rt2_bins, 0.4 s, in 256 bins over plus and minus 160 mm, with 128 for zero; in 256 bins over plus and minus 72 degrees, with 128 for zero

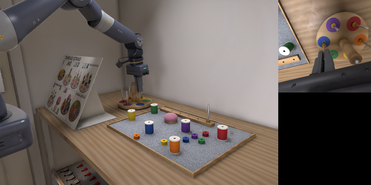R 701 28 97, 9 -1 -100, 13 99 0, 4. Base. Camera -19 -650 333, 70 67 -25, 68 -73 -5

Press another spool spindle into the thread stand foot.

0 127 129 122 128 128 128 255 128 128 128
